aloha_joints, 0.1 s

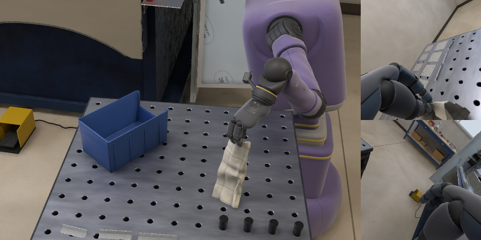R joints 125 3 -68 111 81 -116 103, 412 37 1049, 0 0 -100, 100 0 0, 83, tips 17 -11 104, 26 92 107, 7 92 107. L joints -37 65 107 84 52 -95 9, 229 808 1006, 8 9 -99, -50 -86 -11, 0, tips 16 -32 107, 26 -44 108, 7 -44 108. Torso joints 179. Camera 217 1809 1815, 13 -79 -60, -98 -18 2
[-0.645, 1.133, 1.872, 1.475, 0.912, -1.653, 0.163, 0.00, 0.016, -0.032, 0.107, 0.026, -0.044, 0.108, 0.007, -0.044, 0.108, 2.184, 0.051, -1.179, 1.935, 1.415, -2.016, 1.790, 1.00, 0.017, -0.011, 0.104, 0.026, 0.092, 0.107, 0.007, 0.092, 0.107, 0.179]

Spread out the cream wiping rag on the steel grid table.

[-0.614, 1.028, 1.802, 1.648, 0.935, -1.665, 0.244, 0.01, 0.017, -0.042, 0.104, 0.026, -0.037, 0.104, 0.007, -0.039, 0.105, 2.184, 0.051, -1.179, 1.934, 1.414, -2.016, 1.790, 1.00, 0.017, -0.011, 0.104, 0.026, 0.092, 0.107, 0.007, 0.092, 0.107, 0.179]
